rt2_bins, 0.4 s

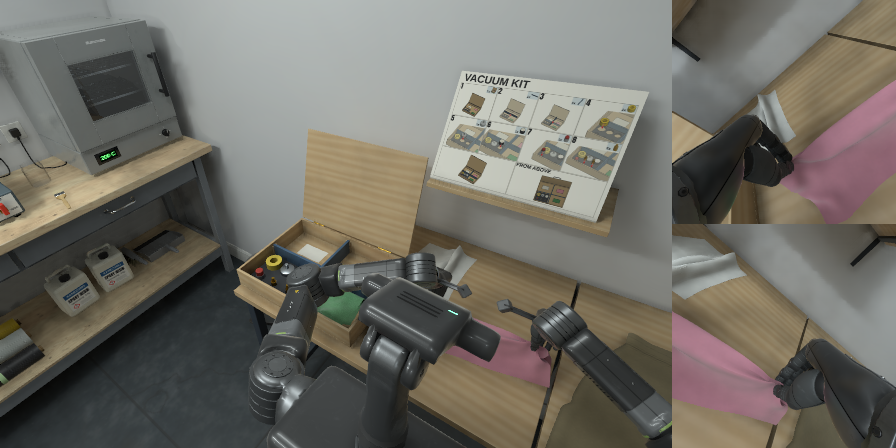R 552 -149 97, 0 0 -100, 100 2 0, 0, tips 15 36 125, 18 51 126, 4 48 125, -13 47 122, -28 49 110. L 549 103 96, 0 0 -100, -100 3 0, 0, tips 14 -36 124, 17 -49 125, 5 -49 125, -12 -47 122, -27 -49 109. Base. Camera -151 -108 903, 63 49 -60, 58 -81 -6

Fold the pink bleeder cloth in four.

0 144 128 148 128 128 128 255 128 128 128 128 128 128 128 128 128 128 128 128 128 128 128 145 128 148 128 128 128 255 128 128 128 128 128 128 128 128 128 128 128 128 128 128 128 128 128 128
